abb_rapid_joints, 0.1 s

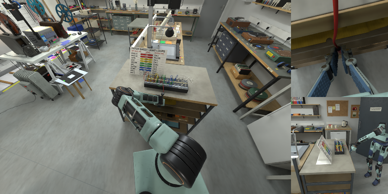R joints -36 91 -51 103 -37 -34 97, 586 -131 751, 47 -25 -84, -36 -93 8, 10. Torso joints 461. Base. Camera -3 122 1594, 64 -10 -76, -16 -99 0
MoveAbsJ [-35.7,90.9,-50.5,103.3,-37.3,-34.4,96.9], vmax, fine, tool0;
g_MoveTo 10.3;
Set_torso [461.2];
Set_base [0.0,0.0,0.0];

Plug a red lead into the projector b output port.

MoveAbsJ [-41.5,91.6,-54.3,113.4,-25.5,-44.2,92.8], vmax, fine, tool0;
g_MoveTo 0.0;
Set_base [0.0,-0.2,0.0];
